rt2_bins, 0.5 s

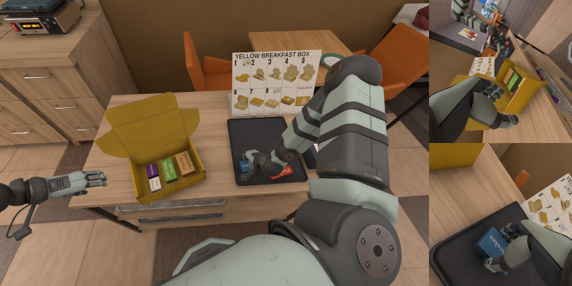R 375 -308 761, 0 0 -100, 98 -20 0, 49, tips 13 9 105, 18 71 105, 3 71 105, -11 70 102. L 450 220 913, 26 -16 -95, 0 99 -17, 48, tips 13 -9 105, 18 -69 105, 3 -70 105, -10 -70 102. Base. Head -25 55. Camera 119 -30 1430, 52 -24 -82, -42 -91 0

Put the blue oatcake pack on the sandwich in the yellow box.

0 128 130 161 128 128 131 154 129 139 125 127 121 126 129 123 127 129 127 128 128 128 128 128 128 128 102 128 128 128 128 128 128 128 128 128 128 128 128 128 128 128 128 128
